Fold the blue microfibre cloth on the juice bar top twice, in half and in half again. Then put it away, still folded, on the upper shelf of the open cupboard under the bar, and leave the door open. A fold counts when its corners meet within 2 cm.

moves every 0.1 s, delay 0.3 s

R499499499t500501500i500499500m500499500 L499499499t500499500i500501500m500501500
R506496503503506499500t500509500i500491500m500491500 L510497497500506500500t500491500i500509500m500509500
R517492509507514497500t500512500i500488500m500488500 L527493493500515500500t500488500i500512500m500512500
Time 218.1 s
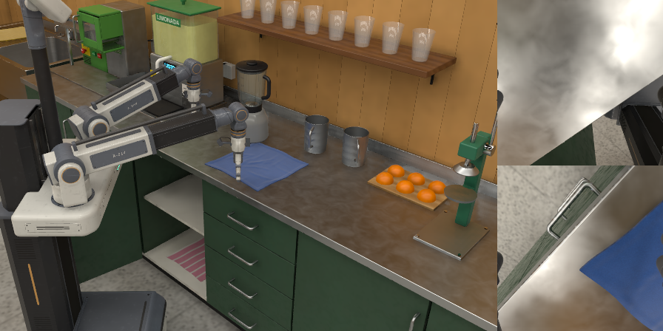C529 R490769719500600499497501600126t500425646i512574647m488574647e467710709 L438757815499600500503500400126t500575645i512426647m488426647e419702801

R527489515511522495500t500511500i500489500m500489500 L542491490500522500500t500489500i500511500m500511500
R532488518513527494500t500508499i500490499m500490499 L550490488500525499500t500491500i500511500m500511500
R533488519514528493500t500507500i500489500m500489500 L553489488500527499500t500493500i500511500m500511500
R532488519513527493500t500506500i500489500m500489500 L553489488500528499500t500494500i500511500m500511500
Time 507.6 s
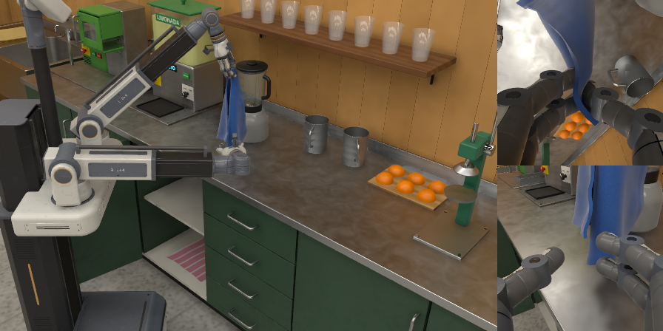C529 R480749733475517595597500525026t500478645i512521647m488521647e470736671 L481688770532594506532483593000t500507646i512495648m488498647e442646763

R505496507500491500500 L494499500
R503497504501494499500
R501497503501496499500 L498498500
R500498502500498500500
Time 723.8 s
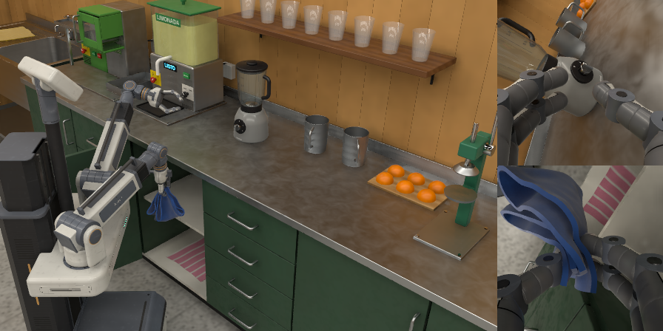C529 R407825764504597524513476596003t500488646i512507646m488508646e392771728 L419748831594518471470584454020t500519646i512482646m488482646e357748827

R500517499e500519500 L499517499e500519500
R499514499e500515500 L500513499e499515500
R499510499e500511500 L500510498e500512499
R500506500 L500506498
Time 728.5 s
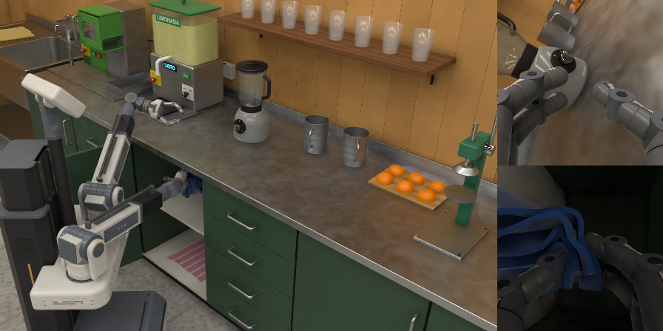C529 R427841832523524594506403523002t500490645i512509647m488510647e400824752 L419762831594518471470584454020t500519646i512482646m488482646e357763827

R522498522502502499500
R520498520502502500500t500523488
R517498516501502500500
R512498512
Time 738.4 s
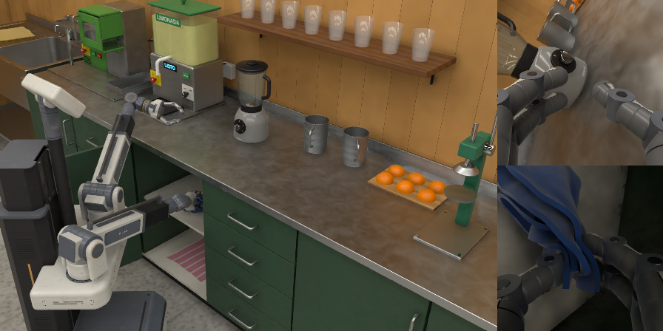C529 R438872820530547583517412544002t500489646i512508647m488509647e406837749 L419762831594518471470584454020t500519646i512482646m488482646e357763827

R503507490499502500500
R503507490499502500500
R503507490500502501500
R503507491500502501500
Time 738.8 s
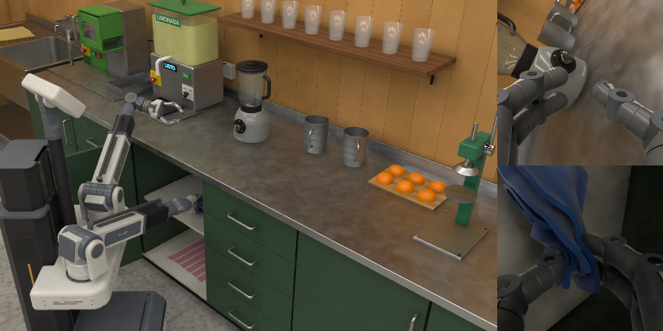C529 R440875816533548582518412544002t500489646i512508646m488509647e406839746 L419762831594518471470584454020t500519646i512482646m488482646e357763827

R503507492499502500500
R502507492
R502508492499502501500
R503508492
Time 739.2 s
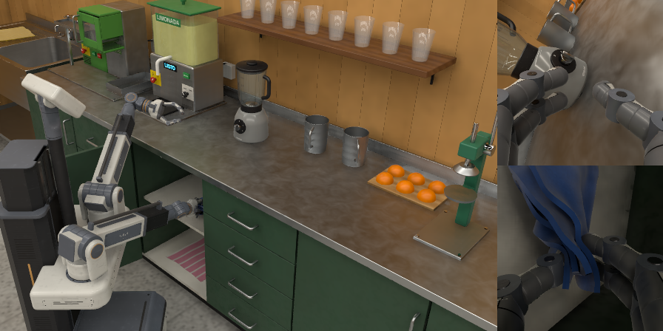C529 R441878813534548581519412544002t500489646i512508646m488509647e406841743 L419762831594518471470584454020t500519646i512482646m488482646e357763827

R503507493
R502507493499501500500
R501505495499502500500
R501502496
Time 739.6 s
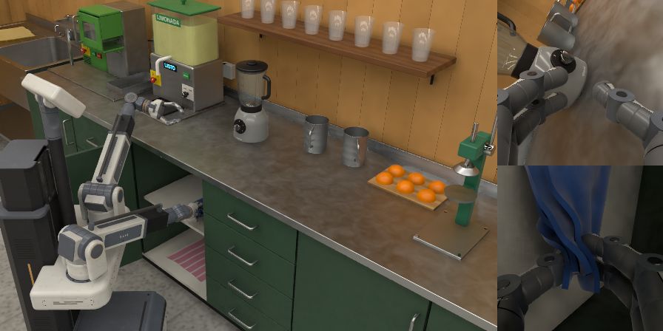C529 R442883809536550579521413545002t500489646i512508646m488509647e406844741 L419762831594518471470584454020t500519646i512482646m488482646e357763827

R501500498
hold
hold
hold
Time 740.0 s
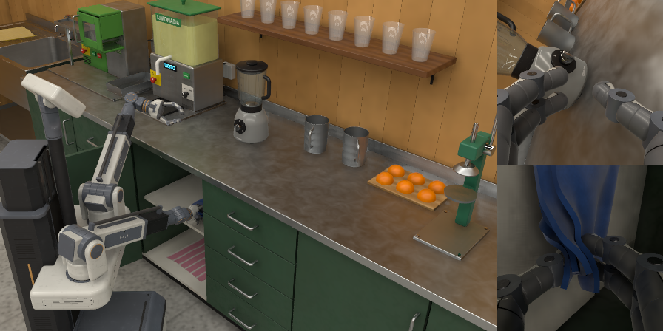C529 R443884808537550578521414546002t500489646i512508646m488509647e406845740 L419762831594518471470584454020t500519646i512482646m488482646e357763827

R500496503501499500500
R499492507
R499487512502498500500
R499482516502498499500
R499479520502497499500
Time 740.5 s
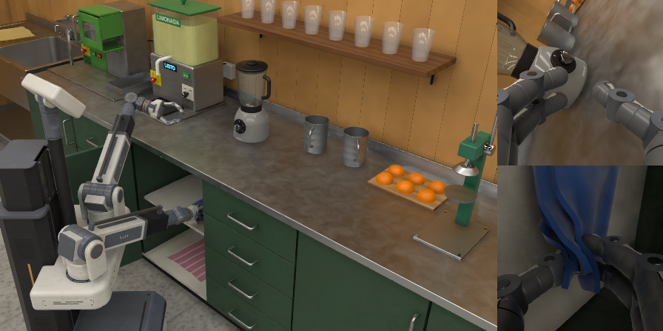C529 R443884809536550579521413545002t500489646i512508646m488509647e407845741 L419762830594518471470584454020t500519646i512482646m488482646e357763827

R498477523503497499500
R498476524504497499500
R498476524504497498500
R498476524504497498500
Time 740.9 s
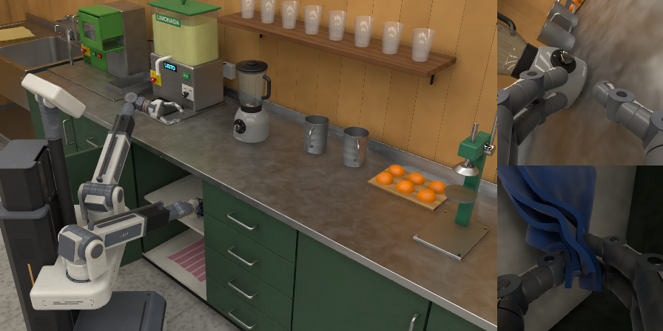C529 R442878815534548581519412544002t500489646i512508646m488509647e408841746 L419762831594518471470584454020t500519646i512482646m488482646e357763827

R499476524505497498500
R499474525507497498500
R499474526508497498500
R499473526509497497500
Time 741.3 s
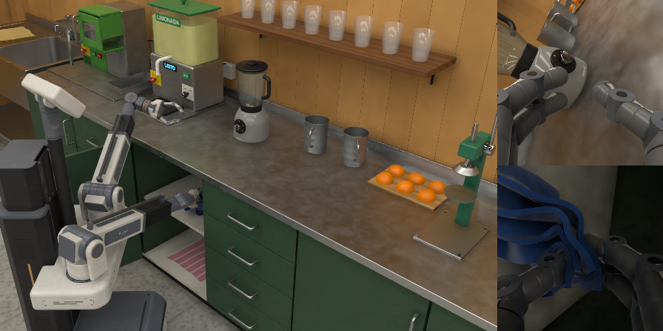C529 R442868826532543585515410540002t500489646i512508647m488509647e409836753 L419762831594518471470584454020t500519646i512482646m488482646e357763827

R499474525509497497500
R498476524508497498500
R497478523507497498500
R496479521506498498500
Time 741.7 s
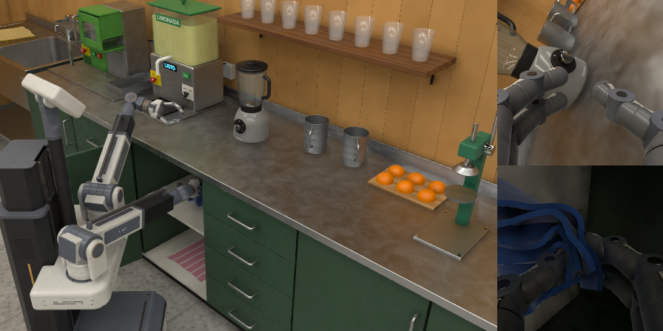C529 R441856839529531591510405530002t500489646i512508647m488510647e411832763 L419762831594518471470584454020t500519646i512482646m488482646e357763827

R495481520505498498500
R495483519504497499500
R495484517504497499500
R495487515503498499500
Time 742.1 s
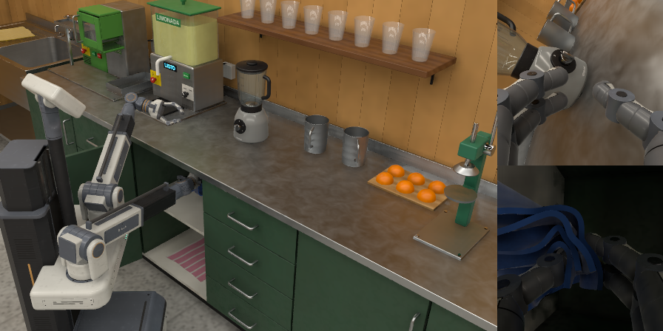C529 R440848847526523594507403522002t500490645i512508647m488510647e411830768 L419762830594518471470584454020t500519646i512482646m488482646e357763827

R494491513502498500500
R494494510501498500500
R494497508501498500500
R494498507501498500500
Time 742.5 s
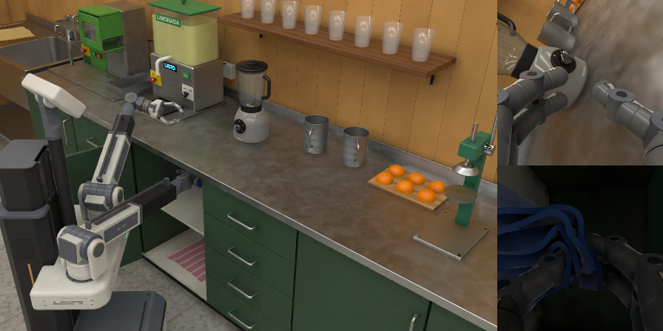C529 R438843855523518596504402518002t500490645i512509647m488510647e412828775 L419762830594518471470584454020t500519646i512482646m488482646e357763827

R494499507
R495498506500499499500
R496498505500499499500
R497498503500499500500
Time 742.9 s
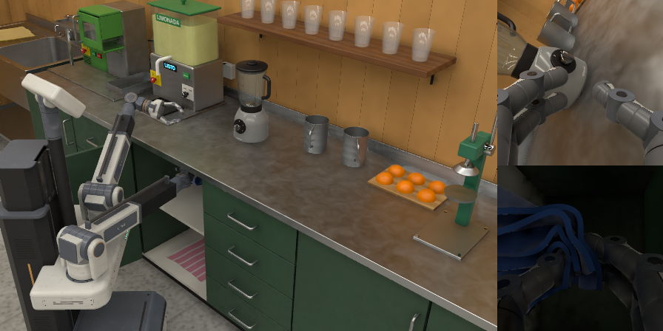C529 R435841859520517596504401517002t500490645i512509647m488510647e411827778 L419762830594518471470584454020t500519646i512482646m488482646e357763827

R497498502
hold
hold
hold
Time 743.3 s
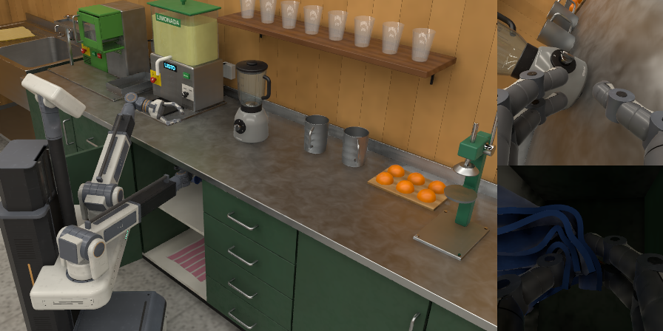C529 R434841862519517597503402517002t500490645i512509647m488510647e410827780 L419762830594518471470584454020t500519646i512482646m488482646e357763827

hold
hold
hold
hold
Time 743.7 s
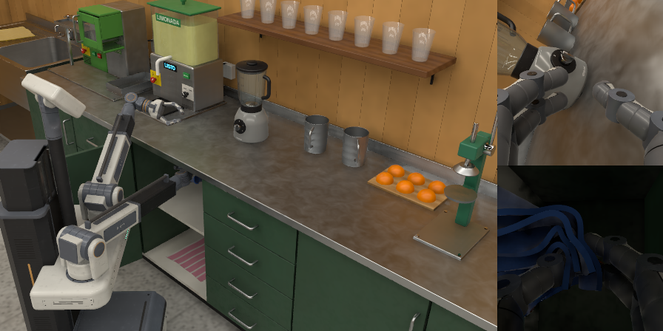C529 R433841862519517597503402517002t500490645i512509647m488510647e410827781 L419762830594518471470584454020t500519646i512482646m488482646e357763827

hold
R500502500
R501506500
R501509499499500500500
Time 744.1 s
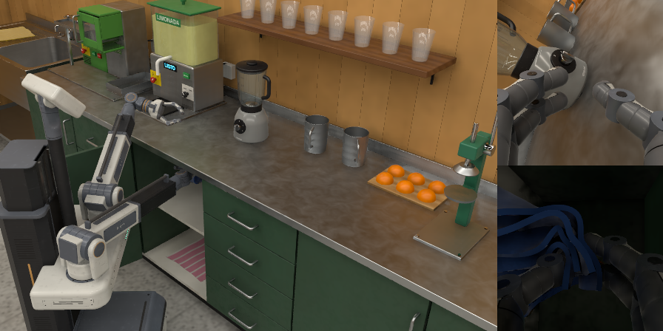C529 R433841862519517597504402517002t500490645i512509647m488510647e410827781 L419762830594518471470584454020t500519646i512482646m488482646e357763827

R501509497499501500500
R501509495498502500500
R501508492497503501500
R503506487495504501500
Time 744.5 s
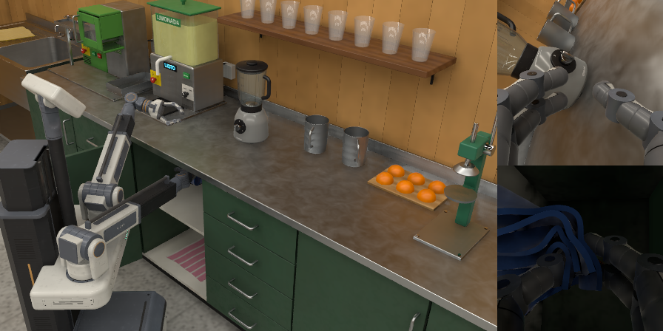C529 R434845862519518596504402518002t500490645i512509647m488510647e410830781 L419762830594518471470584454020t500519646i512482646m488482646e357763827

R504505484494504501500
R505505482494504502500
R505506481494505502500
R506507481494505502500
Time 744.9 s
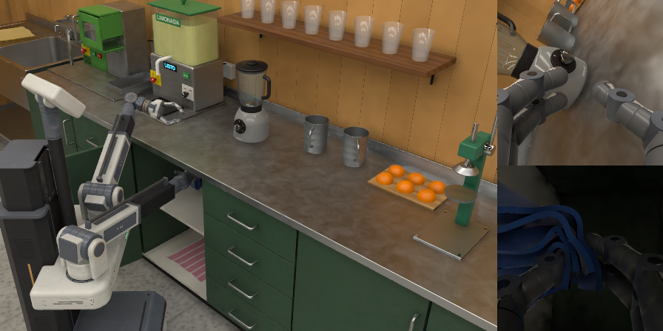C529 R435849857524525594506403524002t500490645i512509647m488510647e409830777 L419762830594518471470584454020t500519646i512482646m488482646e357763827

R506507482494504502500
R506508482494504502500
R505508481494504502500
R505509481494504502500
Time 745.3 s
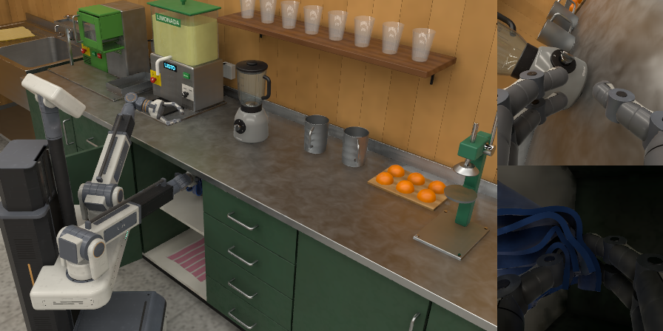C529 R437852850529533590510405531002t500489646i512508647m488510647e408828774 L419762830594518471470584454020t500519646i512482646m488482646e357763827

R506509481494504502500
R506511480493504503500
R506513479493503503500
R506514479494503503500
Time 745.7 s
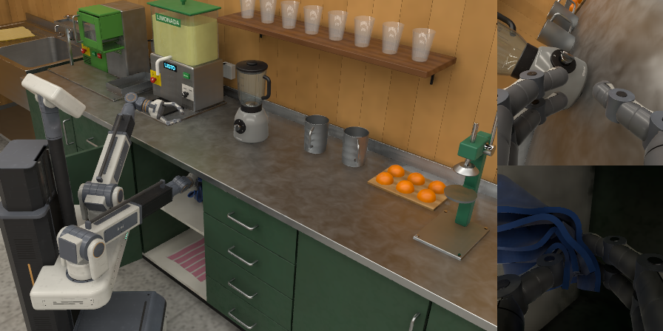C529 R440856843533541585515409538002t500489646i512508647m488510647e408828769 L419762830594518471470584454020t500519646i512482646m488482646e357763827

R506513480494503502500
R505511484495502502500
R503507489497501502500
R501503494498501501500
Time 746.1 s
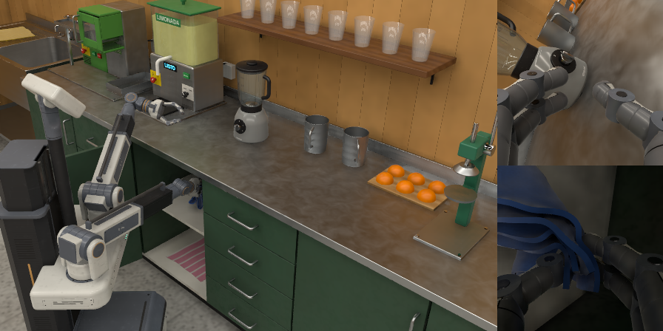C529 R443863833535551579521414547002t500489646i512508647m488509647e409828763 L419762830594518471470584454020t500519646i512482646m488482646e357763827

hold
hold
hold
R501499499500501500500
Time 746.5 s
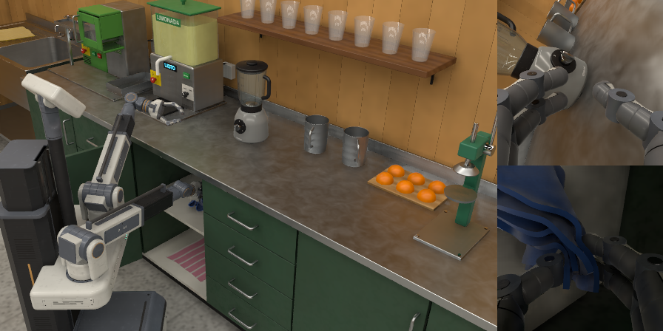C529 R444866830535554576523416549002t500489646i512508647m488509647e409829761 L419762830594518471470584454020t500519646i512482646m488482646e357763827

R502500497
R505501495500502500500
R508502493500503500500
R510504491500503500500
R511504490500503500500
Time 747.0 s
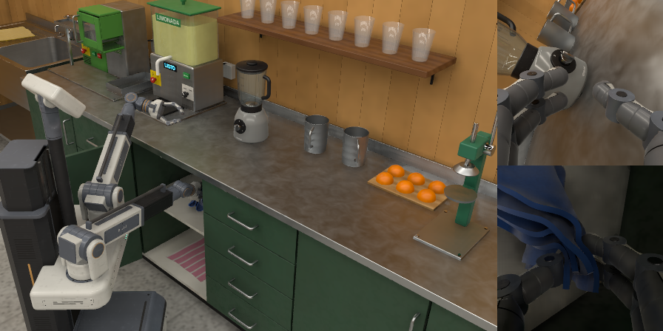C529 R444866829536554576523416549002t500489646i512508646m488509647e410829761 L419762830594518471470584454020t500519646i512482646m488482646e357763827

R512504490500504500500
R512504491500504500500
R510504492500503500500
R509503492500503500500
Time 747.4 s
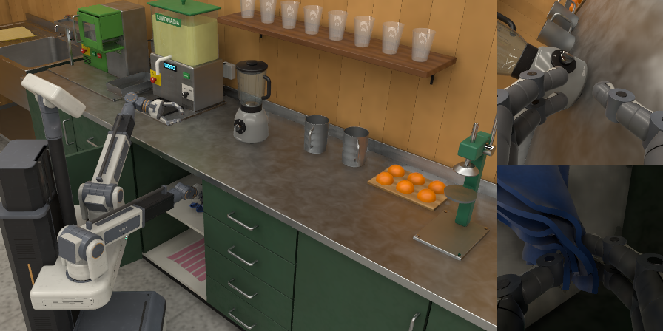C529 R448868826539554575525416548002t500489646i512508646m488509647e411830759 L419762830594518471470584454020t500519646i512482646m488482646e357763827

R507502493
R504501495500502500500
R502499498
hold
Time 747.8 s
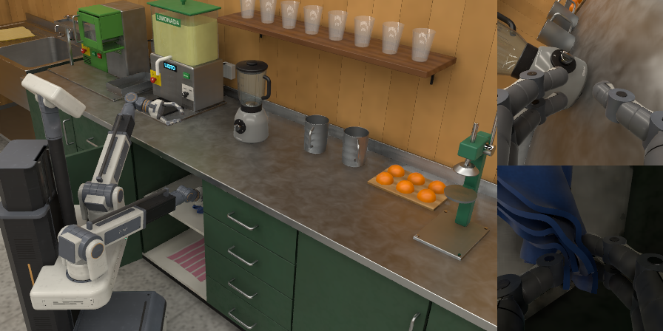C529 R453870823543554572527416547002t500489646i512508646m488509647e413832757 L419762831594518471470584454020t500519646i512482646m488482646e357763827

hold
hold
R500500497
R500501495500501501500
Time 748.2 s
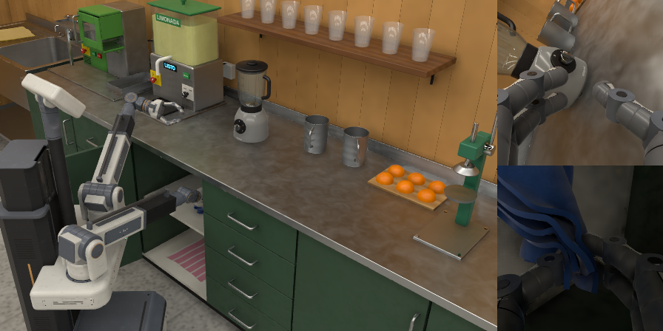C529 R454871822543554572528416547002t500489646i512508646m488509647e414833757 L419762831594518471470584454020t500519646i512482646m488482646e357763827

R500503492500502501500
R500504491500503500500
R501505489501504499500
R501505489501504499500
R501506488501504500500
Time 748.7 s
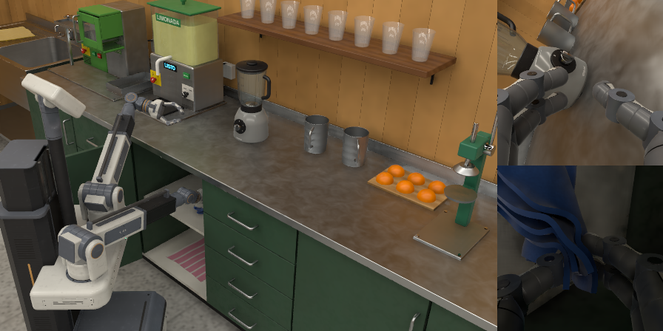C529 R454872820544555571529416546002t500489646i512508646m488509647e413834755 L419762831594518471470584454020t500519646i512482646m488482646e357763827

R501506488500504500500
R501506488500504500500
R500505490500503500500
R500503493500503500500
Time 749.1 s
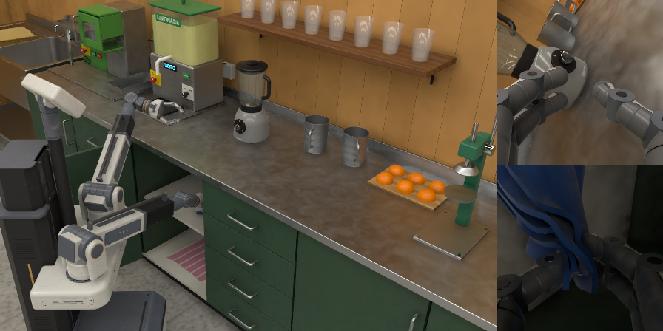C529 R455875815549554569531416543002t500489646i512508646m488509647e411837752 L419762831594518471470584454020t500519646i512482646m488482646e357763827

R500501495
R500500497
hold
hold
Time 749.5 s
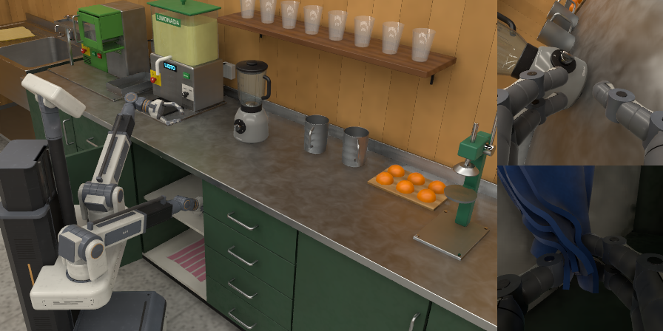C529 R455877812552554567533416542002t500489646i512508646m488509647e409838750 L419762831594518471470584454020t500519646i512482646m488482646e357763827

hold
R499499499501501500500
R499500498501501499500
R498502496
R497503494
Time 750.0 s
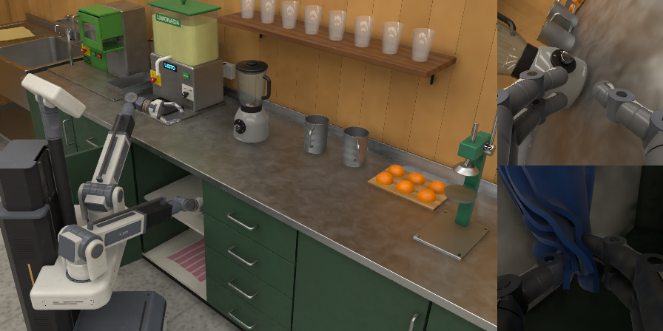C529 R455877811552554567533416542002t500489646i512508646m488509647e409839750 L419762831594518471470584454020t500519646i512482646m488482646e357763827

R496504492501500500500
R495505491
R495505491
R495505491
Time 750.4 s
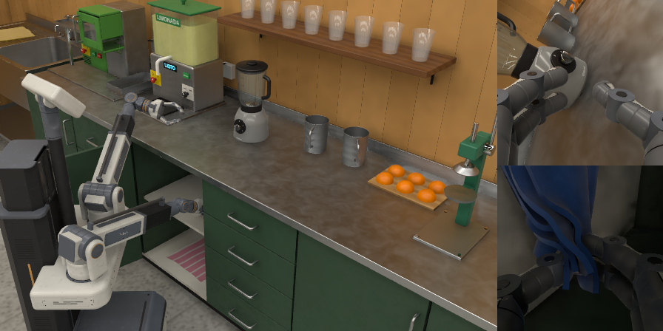C529 R454879810553553567532415541002t500489646i512508646m488509647e408840748 L419762831594518471470584454020t500519646i512482646m488482646e357763827

R495506490
R495505491
R495504492501500500500
R496504493
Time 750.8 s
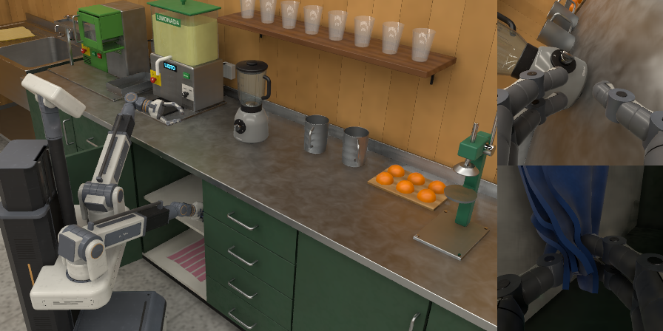C529 R452882806553552567532415541002t500489646i512508646m488509647e406843744 L419762831594518471470584454020t500519646i512482646m488482646e357763827

R497503495
R498501497
hold
hold
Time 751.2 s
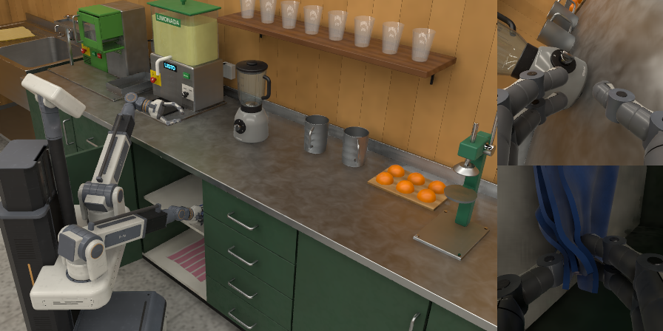C529 R450884803552552568532414540002t500489646i512508646m488509647e404845741 L419762831594518471470584454020t500519646i512482646m488482646e357763827

hold
R500498498500500499500t500521489i500485493m500483492
R500498498499500499500t500509495i500495497m500494496
R500498498t500496499i500507500m500505499
R500497499499500501500t500491499i500511500m500509499
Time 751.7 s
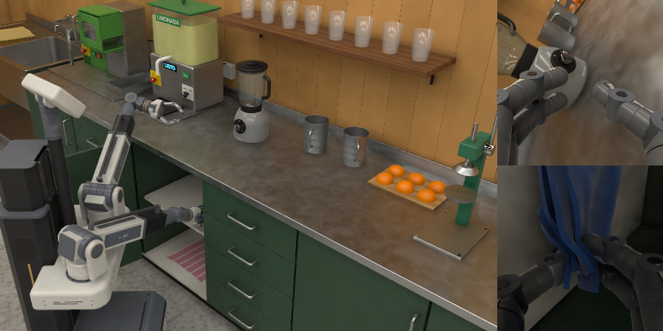C529 R450884803553551568532414540002t500489646i512508646m488509647e404845741 L419762831594518471470584454020t500519646i512482646m488482646e357763827

R499498498499500502500t500490500i500511500m500510500
R497499496498500502500t500492500i500509500m500508500
R495500492497500502500t500497500i500504500m500503500
R493499490497500502500i500500501
